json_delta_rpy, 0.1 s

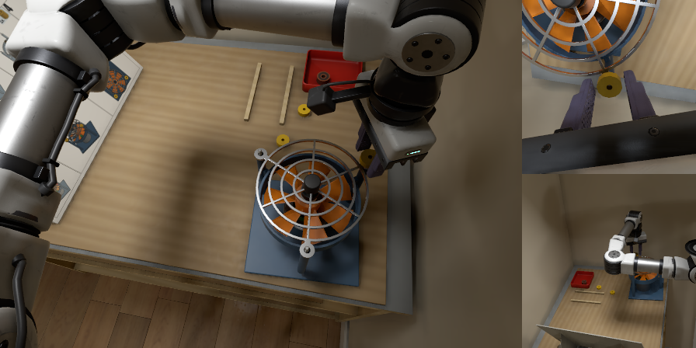R 505 -382 190, 0 0 -100, 97 25 0, 35. Base. Camera 274 -255 605, 44 7 -90, 2 -100 -6

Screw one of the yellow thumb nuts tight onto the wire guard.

{"arm": {"position": {"x": -0.3, "y": -0.1, "z": 0.1}, "rotation": {"roll": 0.0, "pitch": 0.0, "yaw": 12.4}}}
